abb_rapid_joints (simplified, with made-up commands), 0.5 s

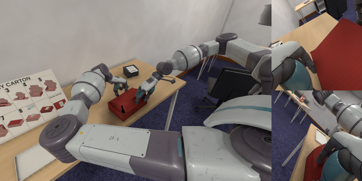R joints 117 45 -105 118 103 -23 -33, 593 55 921, 11 31 -94, 1 95 32, 30, tips 20 24 153, 21 93 155, 9 55 93. L joints 102 40 -78 84 106 -64 -45, 772 92 881, -9 -2 -100, -12 99 -1, 31, tips 21 -23 153, 21 -93 155, 9 -54 93. Torso joints 422. Base. Camera 144 453 1480, 62 -48 -62, -62 -78 -1
T_ROB_R: MoveAbsJ [116.9,45.3,-104.7,118.0,103.3,-22.7,-32.9], v10, fine, tool0;
T_ROB_R: g_MoveTo 30.2;
T_ROB_R: Set_thumb [20.0,23.5,152.6];
T_ROB_R: Set_index [21.5,93.4,154.7];
T_ROB_R: Set_middle [8.9,54.8,93.4];
T_ROB_L: MoveAbsJ [101.5,39.6,-78.5,83.9,106.5,-64.4,-45.4], v10, fine, tool0;
T_ROB_L: g_MoveTo 30.5;
T_ROB_L: Set_thumb [20.9,-22.8,153.2];
T_ROB_L: Set_index [21.5,-93.0,154.7];
T_ROB_L: Set_middle [8.6,-54.3,93.1];
Set_torso [421.8];
Set_base [0.0,0.0,0.0];

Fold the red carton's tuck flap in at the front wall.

T_ROB_R: MoveAbsJ [114.2,46.2,-102.0,122.7,64.6,-23.6,7.9], v40, fine, tool0;
T_ROB_R: g_MoveTo 30.8;
T_ROB_R: Set_thumb [20.4,22.4,153.5];
T_ROB_R: Set_index [21.1,93.5,154.6];
T_ROB_R: Set_middle [8.9,54.7,93.5];
T_ROB_L: MoveAbsJ [101.4,39.6,-78.5,84.0,106.5,-64.4,-45.6], v10, fine, tool0;
T_ROB_L: g_MoveTo 30.7;
T_ROB_L: Set_thumb [22.3,-22.9,153.2];
T_ROB_L: Set_index [21.4,-92.7,154.7];
T_ROB_L: Set_middle [7.8,-54.3,92.9];
Set_torso [422.7];
